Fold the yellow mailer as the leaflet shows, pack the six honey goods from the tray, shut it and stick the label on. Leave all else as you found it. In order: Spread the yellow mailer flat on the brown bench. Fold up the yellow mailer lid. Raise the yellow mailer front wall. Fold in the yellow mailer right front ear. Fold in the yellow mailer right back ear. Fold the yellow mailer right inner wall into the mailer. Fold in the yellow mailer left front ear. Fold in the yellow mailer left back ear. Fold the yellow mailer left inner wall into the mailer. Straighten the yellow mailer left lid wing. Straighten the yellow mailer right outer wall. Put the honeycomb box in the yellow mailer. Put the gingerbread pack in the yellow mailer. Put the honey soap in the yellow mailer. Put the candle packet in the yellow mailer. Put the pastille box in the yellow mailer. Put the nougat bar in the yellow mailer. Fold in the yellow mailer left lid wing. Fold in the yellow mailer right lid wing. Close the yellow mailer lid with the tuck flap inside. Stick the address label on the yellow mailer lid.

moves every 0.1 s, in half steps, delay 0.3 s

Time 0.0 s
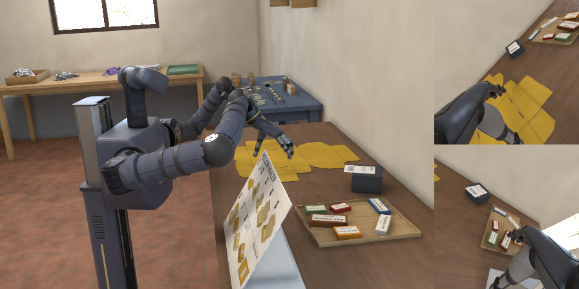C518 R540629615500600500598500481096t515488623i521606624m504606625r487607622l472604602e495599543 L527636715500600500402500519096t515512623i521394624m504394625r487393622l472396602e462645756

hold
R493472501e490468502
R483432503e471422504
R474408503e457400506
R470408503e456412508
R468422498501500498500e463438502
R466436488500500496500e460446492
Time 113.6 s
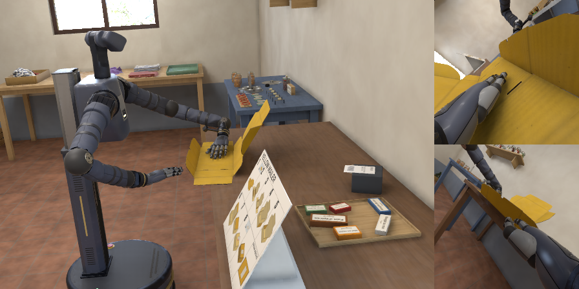C518 R433696708538586534564449558040t559594570i527644597m504655601r482645597l460623585e374625614 L489696788495595469519531593030t556396574i526356597m505346601r483355597l460377585e428638847

R510502520 Li501503502m501510510r500501502
R500502504499500502500
Rm500503496
Lr500501501
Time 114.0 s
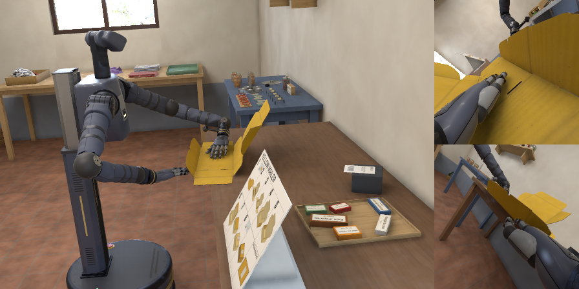C518 R437698715532589532564454562039t559594570i527644597m504653602r482645597l460623585e380631617 L489696788495595469519531593030t556396574i527356596m505346601r483355597l460377585e428637847

R503500499 Li501501502m500510510
R504496487500498500500m500502497 Lr500501500
R508494466 Li500501502
R512494457500496500500 Li500503503
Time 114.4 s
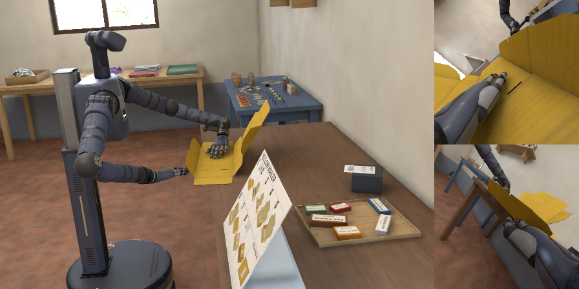C518 R437698715532589532564455562040t559594570i527644597m504654601r482645597l460623585e380631617 L489696788495595469519531593030t556396574i527357596m505346601r482355598l460377585e428637847

R516492457 Lr500501501
R523490462499496502500m500503496 Lm501511511r500502502
R526490468499494502500 Li500503504r500502503
R531488473500492500500r499500500 Li501502503r500503503
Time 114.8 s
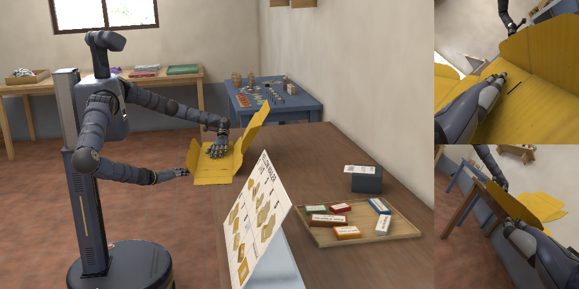C518 R439696707532589533563454563039t559594570i527644597m504653603r483645597l460623585e379624614 L489696788495595469520531593030t556396574i527357597m504346601r482355597l460377585e428637847

R535486475500490500500 Li500503504r500502502
R539488479499492502500r497500499e512488497 Li501502503
R536488484499492502500r497501499e533478496 Lr500502502
R534488490499492502500m499505493e541472498 Li501502502r500502503
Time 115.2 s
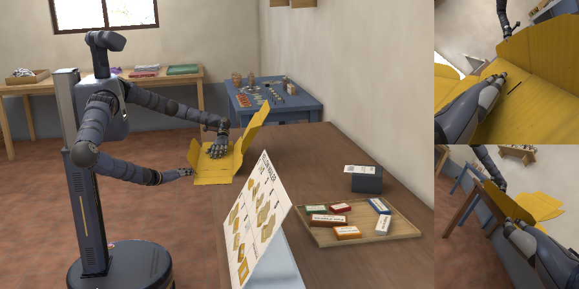C518 R445694701529589534559455567040t559594570i527644597m504654601r483644598l460623585e379619612 L489696788495595469520531593030t556396574i527357597m504346602r482356598l460377585e428637847

R529490496499492502500m498505493r501500500
R524492501499492502500m497505493 Lr500502502
R522490504500490500500m496505492 Li500501501r500501501
R524490505500490500500m496505492r501500500
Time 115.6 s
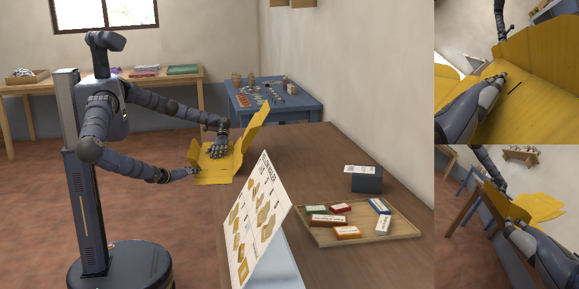C518 R452691698526590535555456572041t559594570i527644597m505656599r481645597l460623585e387614612 L489696788495595469520531593029t556396574i527357598m505347602r482356599l460377585e428637847

R526490510499488502500m498505492 Li500501500
R527490513499488502500m501505492 Li500501500r500500501
R528488516499486502500m505504493e540490508 Li500501499r501500500
R528490520499480502500m507502496 Li500501499
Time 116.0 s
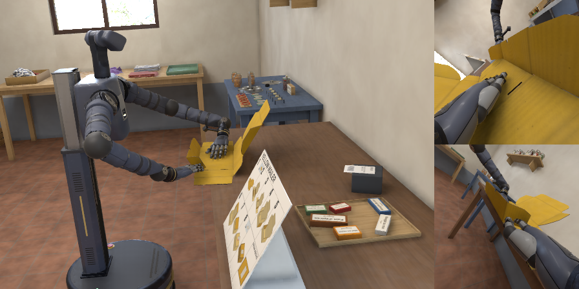C518 R456690700523590536549457576042t559594570i527644597m501659595r482645597l460623585e395611613 L489696788495595469520531593029t556396574i527358598m504347602r482356598l460377585e428637847

R532490525496476503500m508500500 Li500500499r500502502
R536492526496476503500m506499501 Li501500497r500499499
R540496528496476503500m501498502 Li501499496r500499498
R543498530495478502500m495495507 Li501498496m500509510r500499498
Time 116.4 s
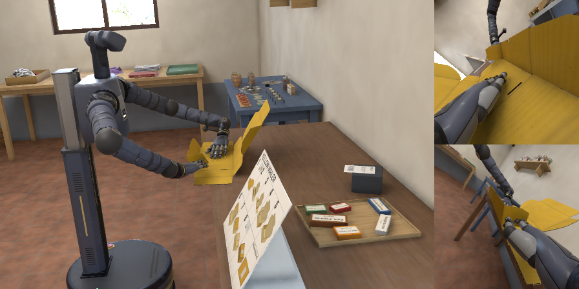C518 R462687704517591538538458583043t559594570i527644597m507660593r482645597l460623585e405608616 L489696788495595469520531593029t556396574i527358598m504347603r483356599l460377585e428637847

R544498528493480501500m489489513 Li500500497r500500498
R537498529493482501500m487486515 Li499502502r500500498
R528498529493482501500m489485514 Li499502504m501511511r500500498
R516498528490480502500m501499501 Li500500503m501512512r499500498
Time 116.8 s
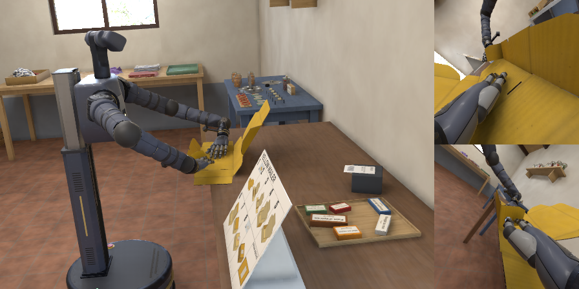C518 R470687709510592537524462589040t559594570i527644597m505655599r482645597l460623585e420605622 L489696788495595469520531593030t556396574i528356594m504346601r483355598l460377585e428637847

R508498524488478503500m507507494 Li500499501r499500497
R505496522486478502500m508509491 Li500500501m501511510
R505496518488480501500m504505495 Lr500499496
R502498510493488501500 Li500499499m501511510r500500499
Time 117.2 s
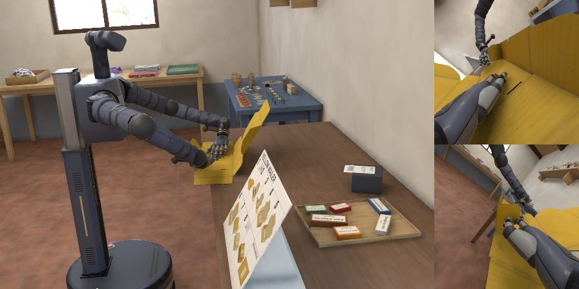C518 R474686715503595532510468594036t559594570i527643597m500648607r482645597l460623585e431601630 L489696788495595469520531593030t556396574i527356596m504346602r482355598l460377585e428637847

Rm501501499e505500504 Li500501501r500499501
Li500501501r500499501
Ri500499500 Lr500501502
Li500500499m501512512
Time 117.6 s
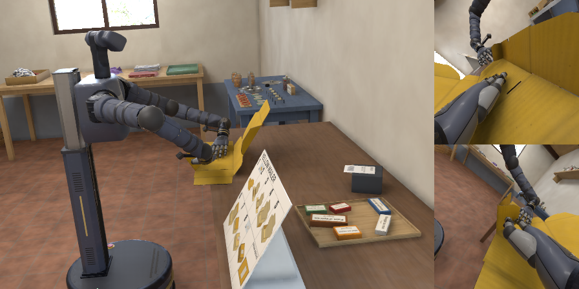C518 R474686717500597526502474597039t559594570i527644597m504653602r482645597l460623585e436598635 L489696788495595470520531593031t556396574i527355595m504346600r482355595l460377585e428638847

Ri501499500 Li500501500
R497502501i501500500 L495512502i500502501m501512512r500501502 B502500500
R491502500i501500501 L488512501i500502502m501513513r500500501 B504500500
R487502500i501497504 L484512501i500500501r501501502 B507500500
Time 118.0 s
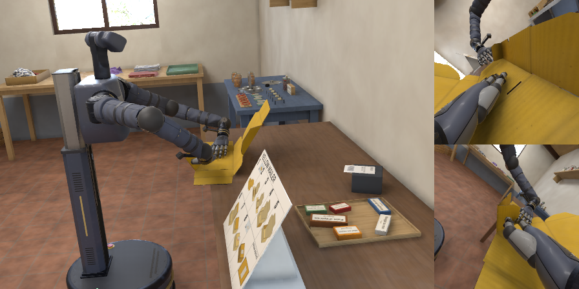C518 R474686717500596526502474596039t559594570i527643596m504653602r482645597l460623585e436598634 L489696788495595470520531593030t556396574i527356595m504346601r482355596l460377585e428638848

R483500498i501495506 L479512501r501501501 B509500500
R479500498i501496505 L476514499i500501502r501500500 B511500500
R476502499i500498503 L473514500 B513500500
R474502499i500502498 L469514500i500501501m501513513r500501501 B514500500
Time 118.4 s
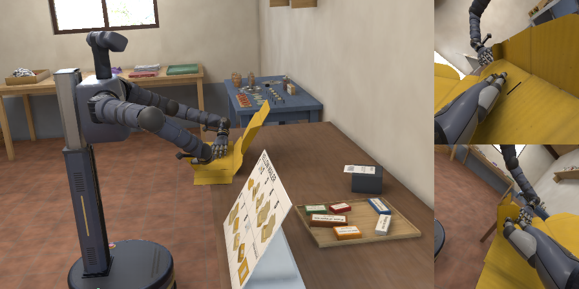C518 R474686717500596526502474596038t559594570i527641599m504653602r482645597l460623585e437598633 L488696788495595470519531593030t556396574i527356596m504346601r482355597l460377585e429638850

R472500498i499506494 L467514499 B515500500
R471500499i499508490 L467512499r500501500 B515500500
R471502499i499507490 L469512500i500501501r500501501 B515500500
R474502499i500505492 L471514499 B514500500
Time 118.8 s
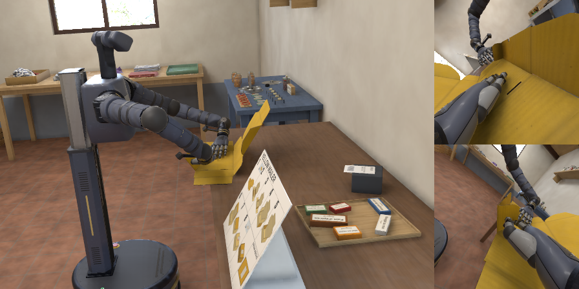C518 R474686717500596526502474596038t559594570i527641599m504653602r482645597l460623585e440597631 L488696788495595470520531593030t556396574i527356596m504346601r483355597l460377585e430639855

R477500498i502501497 L473514500i500502502m501513513e487492514 B512500501
R480500499i503496505 L476514499i499502502 B510500501
R482500500i504492511 L479512501 B509500500
R487502498i504495508 L484514501 B507500500
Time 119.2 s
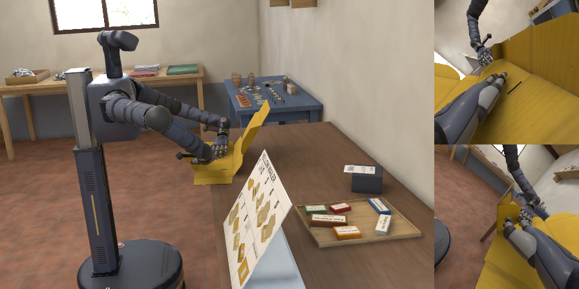C518 R474686717500596526502474596042t559594570i526648589m504653602r482645597l460623585e444596630 L489696788495595469520531593030t556396574i527356596m505346601r483355597l460377585e432638859

R496500500i502495507 Lm501514513
Ri499495506 Li500502502
Ri496497503 L496512503
Ri494505494 Li500502503
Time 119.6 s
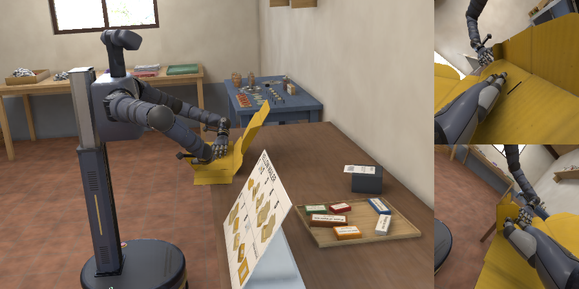C518 R474686717500596526502474596039t559594570i530643598m504653602r482645597l460623585e446596629 L489696788495595469520531593030t556396574i527357596m505346601r483355597l460377585e433638861

Ri493505493 L499514502i500502503
Ri495505493 L498514504i500501502
Ri500504493
Ri506503495 Li500501501
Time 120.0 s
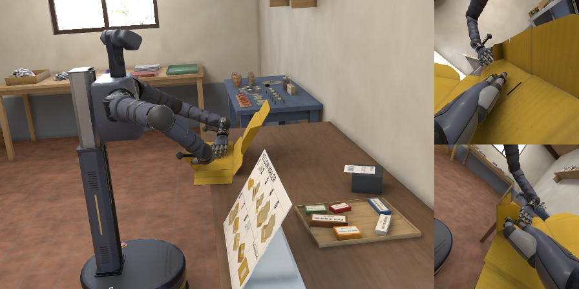C518 R474686717500596526502474596039t559594570i523644597m504653602r482645597l460623585e446596629 L488696788495595469519531593029t556396574i527357597m504347602r483355598l460377585e433638861

Ri511500499 Li500502502m502513513
Ri513496505
Ri511494507 Li500501501
Ri505495507 L500500500500500500500m502513512
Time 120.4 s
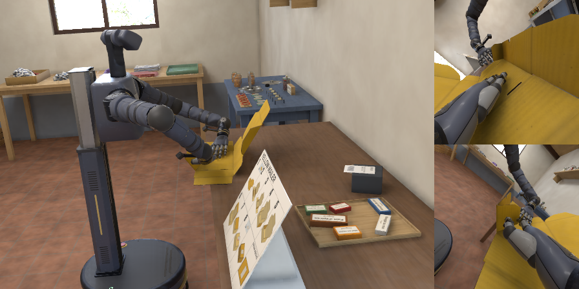C518 R474686717500596526502474596041t559594570i527647591m504653602r482645597l460623585e446596629 L488696788495595469519531593030t556396574i526357597m504347602r483355598l460377585e433638861

Ri496496506 Lm502512512
Ri486496506 Li500500499m501512511
Ri487497503 Li500499499m501510509
Ri487501498 Lm500508507
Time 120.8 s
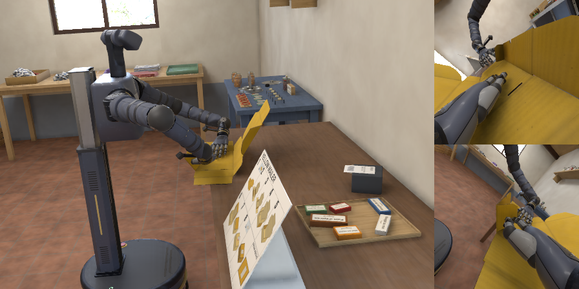C518 R474686717500596526502474596038t559594570i535642598m504653602r482645597l460623585e446596629 L488695787494594467519533592027t556396574i526358598m505350606r483356598l460377585e433639861

Ri491505493
Ri497505493 Lm500507506
Ri507504494 Lm500508507
R500500500i514504494 Lm500507506
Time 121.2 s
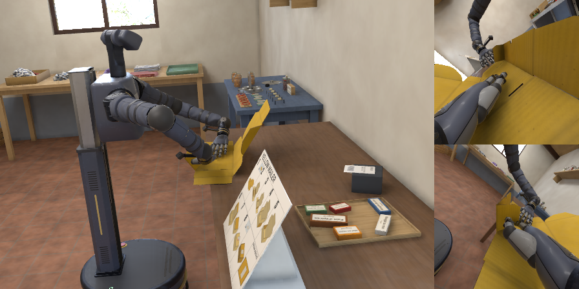C518 R474686717500596526502474596038t559594570i518641599m504653602r482645597l460623585e446596629 L489695787495594468519533592028t556396574i526357597m505350606r483356598l460377585e433638861

R497496492504508500500i514503495 Lm500506505
R494494481512516499500i513500499e448528461 Lm500505505e500500500
R489494472512520497500i509494507e431536455
R484498468512518497500i503495507e432528461 Lm499505505
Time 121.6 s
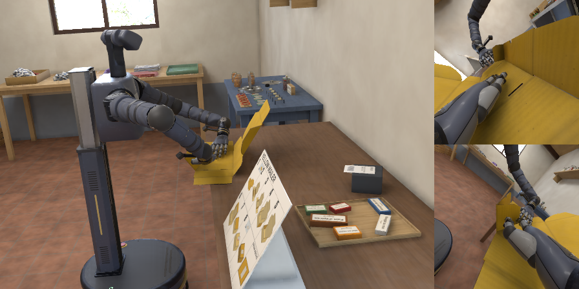C518 R474685717500596527504473596041t559594570i529646592m504653602r482645597l460623585e444596628 L489695788495595468519533592028t556396574i526357597m505349605r483356598l460377585e433638861

R479500470510516498500i493496507e438518468
R469502472507514499500i486496506 Lm500504504
R467502468505512498500i488500501 Lm500504504
R467504466505512498500i496502498
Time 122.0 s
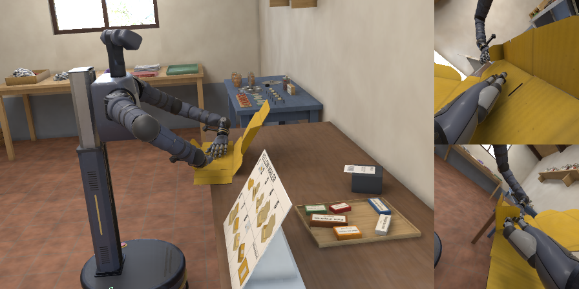C518 R471685711506593536516464592038t559594570i534642598m504653602r482645597l460623585e430602619 L488695788495595468519532593029t556396574i526357597m504349604r483356598l460377585e433639861

R473508465507512499500i502503496 L500504500m500503504
R478512463507512499500
R479514465505512498500 Lm500503503
R477516469505508498500i501501499
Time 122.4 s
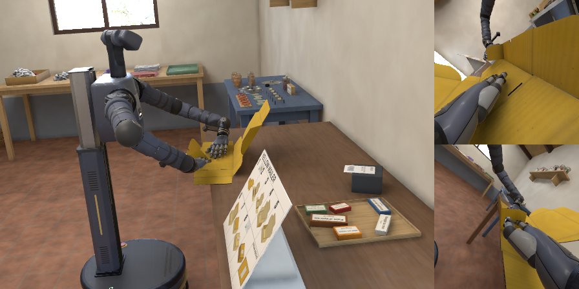C518 R464685704511591539524459588039t559594570i525642598m504653602r482645597l460623585e416604614 L488695788495595468519532593029t556396574i526357597m504348604r483356598l460377585e433639861

R484512479503504499500 Lm499503503
Lm499502503
R500500500 Lm499502502
hold
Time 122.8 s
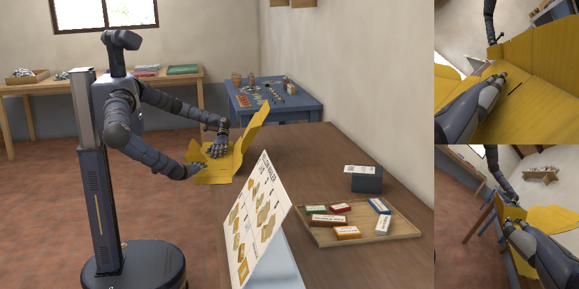C518 R460688697514590542529456585039t559594570i527644597m504653602r482645597l460623585e409604612 L488696788495595468519532593029t556396574i526357597m505348603r483356598l460377585e433639861

Lm499501501
Lm500503502
R498500499 Lm500503503
hold
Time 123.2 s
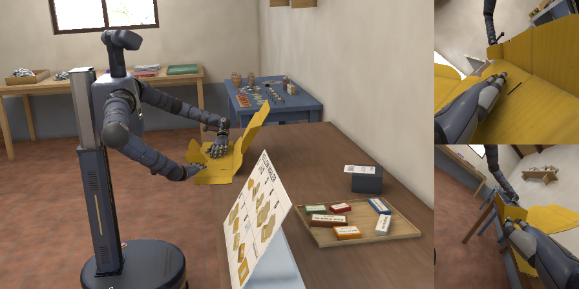C518 R460688697514590541529456585039t559594570i527644597m504653602r482645597l460623585e408604612 L488696788495595469519532593030t556396574i526357597m504347602r483356598l460377585e433639861

Lm500503504
hold
Lm500503503
hold
R509502495 Lm500502502
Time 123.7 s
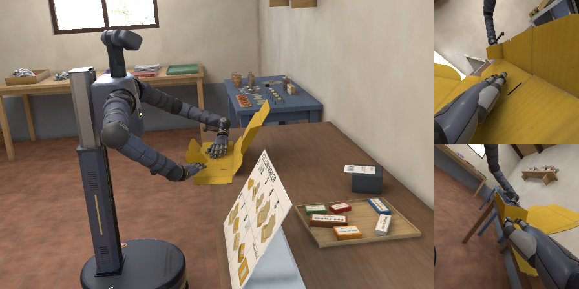C518 R460688697514590541529456585039t559594570i527644597m504653602r482645597l460623585e408604612 L489696788495595469519532593029t556396574i526357597m504347603r483356598l460377585e433639861

R531504482500498500500
R551506469500496500500 Lm500503503
R559506466500494500500 Lm500502503
R558506468500494500500
R558504472500496500500
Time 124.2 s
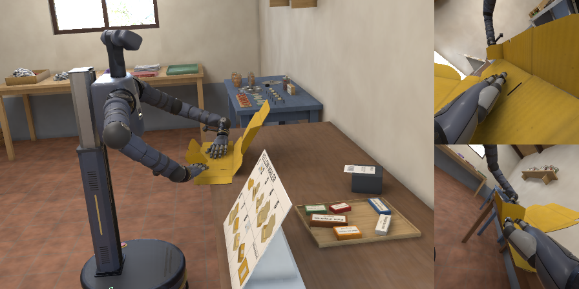C518 R465689693514590542528456585039t559594570i527644597m504653602r482645597l460623585e411604613 L488696788495595469519532593030t556396574i526357597m504347602r483356598l460377585e433639861

R559506475500496500500 Lm500502502
R561506476500496500500 Lm500503502
R562506477497496501500 Lm500502502
R562506477
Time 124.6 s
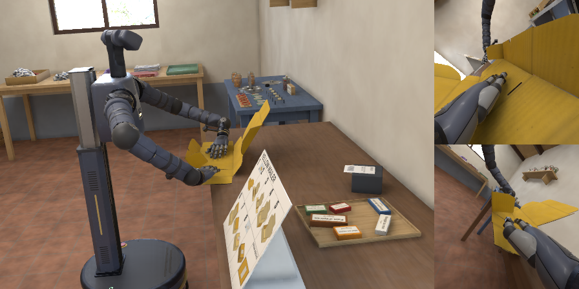C518 R478690687512590542525456586039t559594570i527644597m504653602r482645597l460623585e419606615 L488696788495595469519532593030t556396574i526357597m504347602r483356598l460377585e433639861

R563506480498498499500 Lm500503503
R562506481498496499500e552506525 Lm500502503
R564506482
R565506485498496499500
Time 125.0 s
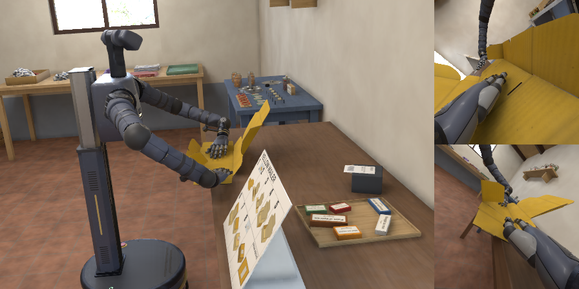C518 R491691682511590542523457587039t559594570i527644597m504653602r482645597l460623585e428609619 L488696788495595469519532593030t556396574i526357597m504347602r483356598l460377585e433639861

R566508492 Lm500501501
R571508501500498500500 Lm500502502
R566510510499498502500
R549508524 Lm500502501
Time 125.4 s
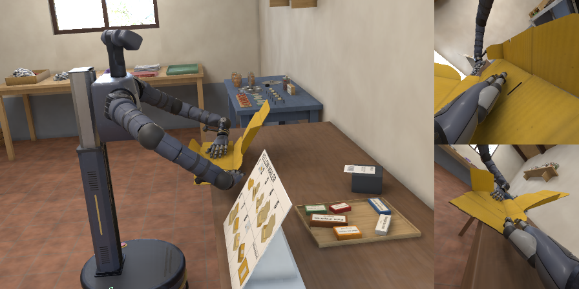C518 R506693679510590542520457588039t559594570i527644597m504653602r482645597l460623585e439611626 L488696788495595469519532593030t556396574i526357597m504346602r483356598l460377585e433638861

R528506538 Lm500502502
R511506554499500497500 Lm499503502
R502504556 Lm499503503
R501502534
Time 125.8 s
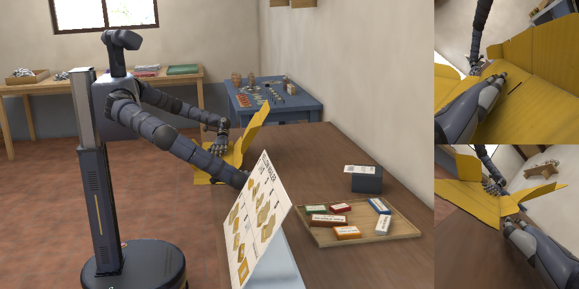C518 R516694684508591542519458588039t559594570i527644597m504653602r482645597l460623585e449615634 L489696788495595469519532593030t556396574i526357597m505347601r483356598l460377585e433639861

R502500510 Lm500504504
hold
hold
hold
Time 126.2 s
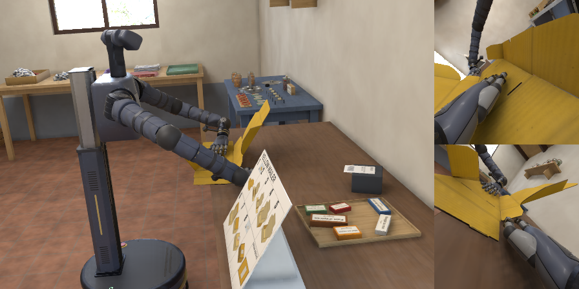C518 R517695692509591541519458589039t559594570i527644597m504653602r482645597l460623585e450616635 L488696788495595469520532593030t556396574i526356597m504347601r483356598l460377585e433638861

Re491512496 Lm500503504
Re484524492
Re481530493
Re480532495 Lm500503504
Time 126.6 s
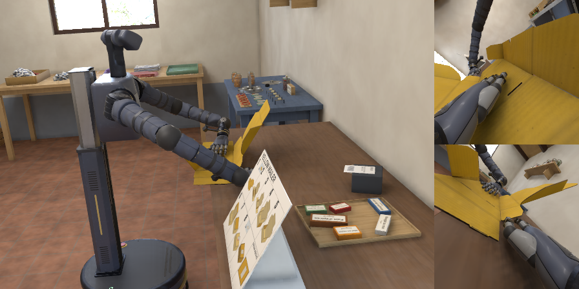C518 R517695692509591541519458589039t559594570i527644597m504653602r482645597l460623585e449617635 L488696788495595469520532593029t556396574i526357597m504347602r483356598l460377585e433638861

R500500500e481532498 Lm500502503
Re481532498
Re482532500
Re483534503 Lm500502502
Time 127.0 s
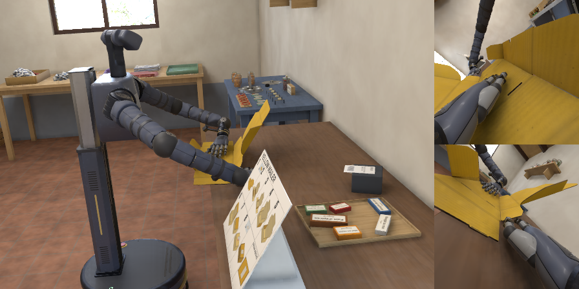C518 R517695692509591541519458589039t559594570i527644597m504653602r482645597l460623585e445623634 L488696788495595469519532593030t556396574i526357597m504347602r483356598l460377585e433638861

Re485534504 Lm500503503
Re484534506 Lm500501502
Re485534508 Lm500502503
Re486534511
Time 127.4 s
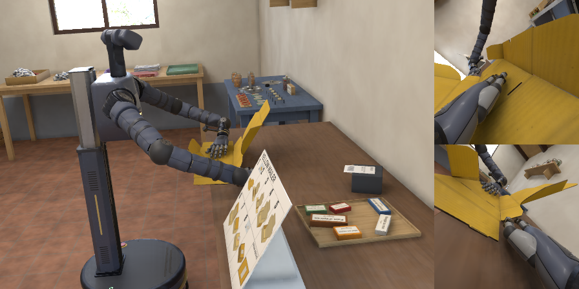C518 R517695691509591541519458589039t559594570i527644597m504653602r482645597l460623585e442630634 L488696788495595469519532593030t556396574i526357597m504346602r483356598l460377585e433638861

Re485536513 Lm500502502
Re486538515
Re487538518
Re488538521
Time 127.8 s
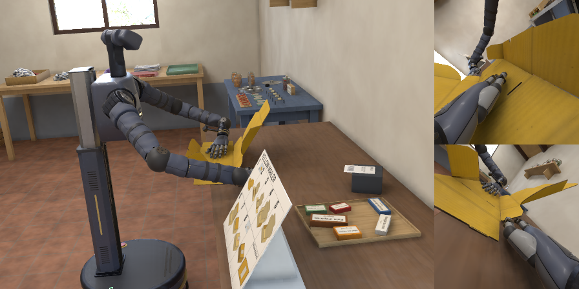C518 R517695692509591541519458589039t559594570i527644597m504653602r482645597l460623585e438638636 L488696788495595469519532593030t556396574i526357597m504347602r483356598l460377585e433638861

Re489538523
Re491538527 Lm500501500
Re492536530 Lm500501499
Re494536535 Lm500501499
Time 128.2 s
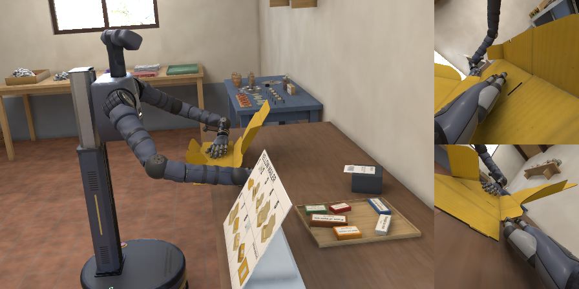C518 R517695691509591542519457589039t559594570i527644597m504653602r482645597l460623585e435646641 L489696788495595468519532593029t556396574i526357597m504348603r483356598l460377585e433639861

Re497536539 Lm500500499
Re498534541 Lm500500498
Re501532543 Lm500499497
Re502530546 Lm500498495
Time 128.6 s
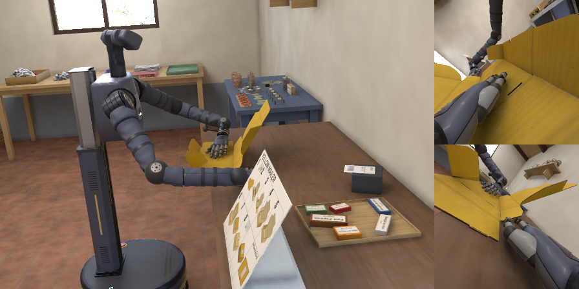C518 R517695692509590542519457588039t559594570i527644597m504653602r482645597l460623585e434654648 L488696788495595468519532593029t556396574i526357597m504348603r483356598l460377585e433638861

R493496501e496526536 Lm500497494
R477486498e480518510 Lm500497494
R465478499497500501500e468514489 Lm500499499
R462474501 Lm500501502
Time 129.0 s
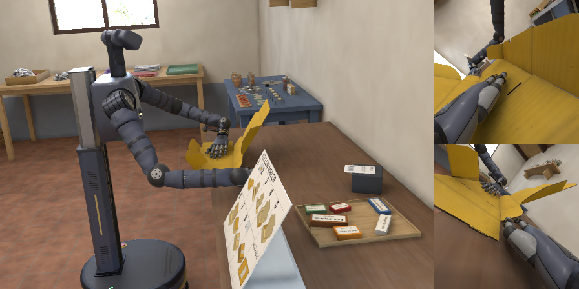C518 R516695692509590542519457588039t559594570i527644597m504653602r482645597l460623585e433661657 L488696788494595469519532593030t556396574i526356597m504346600r483355598l460377585e433639861

R462474506495500502500 Lm500502504
R464474509492500503500 Lm500502504r499500500
R464474514490502502500
R466472519489502504500
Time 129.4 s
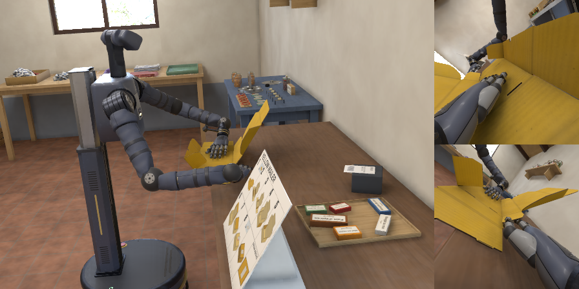C518 R508689692508592538520461590039t559594570i527643597m504653602r482645597l460623585e426663654 L488696788495595469520531593031t556396574i527356597m504345600r483355598l460377585e433638861

R467474522487504505500 Lm500501500
R466476524487506505500
R463478522488506503500i501501499 Lm499501501r501500500
R459482520488506503500e474504494 Lm499501501
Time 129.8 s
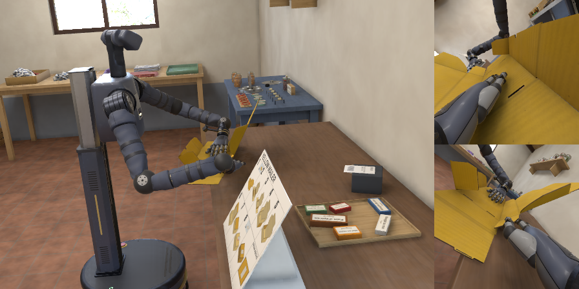C518 R501684695507595531522469592039t559594570i526643597m504653602r482645597l460623585e420664651 L488696788495595469520531593030t556396574i527356597m505346601r482355597l460377585e433638861

R459484520488506503500i502501499 Lm499500499
R462486524488506503500i502500499 Lm498501500
R469488527487506505500i503500499 Lm498500498
R475488532484508506500i503500499 Lm498501499
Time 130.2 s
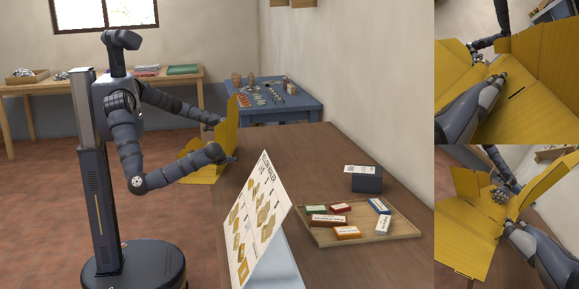C518 R492680700506598519529480594039t559594570i526644597m504653602r482645597l460623585e414664649 L488696788495595469520532593030t556396574i526356597m506347603r483355598l460377585e433638861

R483490540481510506500i503500500 Lm497500498
R489492546480510508500 Lm497499497
R496498549482512509500i502499501 Lm497498496
R501504549483512507500i502499502 Lm497498495
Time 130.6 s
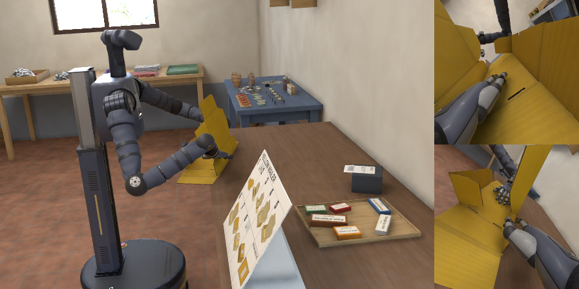C518 R487678706503600509535491593039t559594570i527644596m504653602r482645597l460623585e415664649 L488696788495595469520532593030t556396574i526356597m506347603r483355598l460377585e433638861

R503506539487510505500i500497504
R501502521i498497504 Lm499496493
Ri496498502 Lm501500501
Ri496501499 Lm502502504r499500500
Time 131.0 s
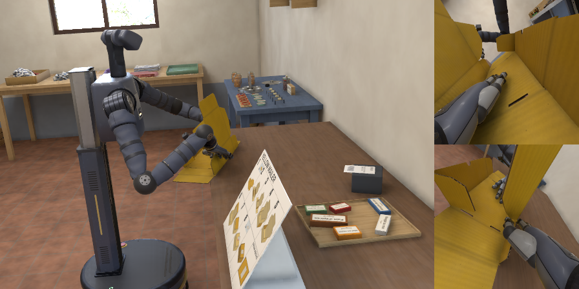C518 R487678715498600496543504590039t559594570i528643598m504653602r482645597l460623585e422665654 L488696788495595469520532593030t556396574i527356597m503345599r483355597l460377585e433638861

Ri497504495
Ri500506492
Ri504507491
Ri507505494 Lm500502502
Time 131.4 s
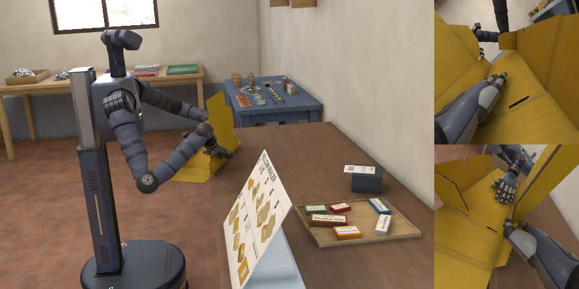C518 R486678715498600496544505590039t559594570i524642598m504653602r482645597l460623585e422665655 L488696788495595469520531593030t556396574i527356597m504345600r482355597l460377585e433638861

Ri509500499
R504502497503500508500i507495505 L500506500m500502502
R509502495505500518500i504497503 L500512500
R512502494507500523500i498503496 Lm500502503
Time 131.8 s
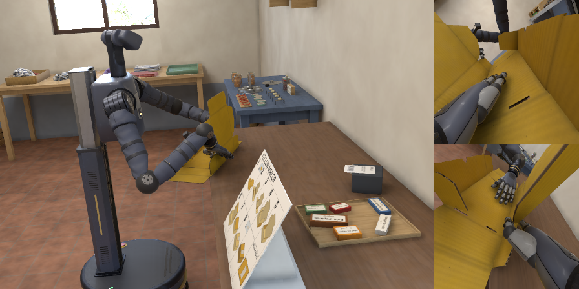C518 R487678715498600496544505590042t559594570i530648591m504653602r482645597l460623585e422665655 L488696788495595469520531593030t556396574i527356597m504346601r482355597l460377585e433638861

R511502492508500524500i493505493 L500508500i500501500m500502503
R511502492508500524500i492505493 Li500501501m500503504r501501502
R510502494508500524500i495503496 Li500502502m500504505
R510502494508500524500i500501498
